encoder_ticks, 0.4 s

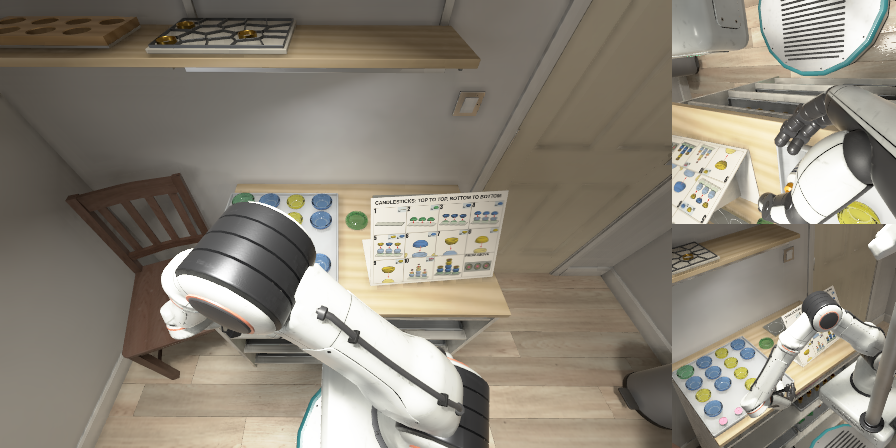R joints -70 39 110 -59 89 -78, 337 236 130, 65 -75 -11, -37 -18 -91, 65, tips 21 23 177, 33 109 178, 9 110 178, -14 57 93, -31 56 84. Torso joints 586. Base. Head 0 50. Camera 17 159 828, 64 0 -77, 0 -100 0
1256,2487,3305,1373,3063,1157,65,21,23,177,33,109,178,9,110,178,-14,57,93,-31,56,84,586,0,0,2048,2047,2622

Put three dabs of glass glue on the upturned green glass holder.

1232,2506,3331,1335,3069,1031,65,21,23,177,33,109,178,9,109,178,-14,57,93,-30,56,84,586,0,0,2048,2047,2622
